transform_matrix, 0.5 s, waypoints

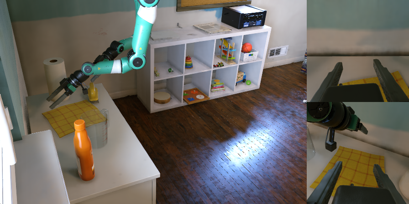R 305 109 649, 65 61 -45, 67 -74 -3, 63. L 478 276 605, 77 23 -59, 34 -94 7, 62. Base. Camera 146 1588 1343, -11 -86 -50, -99 12 0
right matrix: 0.348 0.675 0.650 0.305 0.286 -0.737 0.612 0.109 0.893 -0.028 -0.450 0.649; gripper: 0.063
left matrix: 0.541 0.339 0.770 0.478 0.254 -0.938 0.234 0.276 0.802 0.069 -0.593 0.605; gripper: 0.062
base: 0.000 0.000 0.000

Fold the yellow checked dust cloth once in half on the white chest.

right matrix: 0.492 0.734 0.468 0.263 0.532 -0.679 0.506 0.136 0.689 -0.001 -0.724 0.568; gripper: 0.060
left matrix: 0.690 0.396 0.605 0.472 0.297 -0.918 0.262 0.259 0.660 -0.001 -0.751 0.567
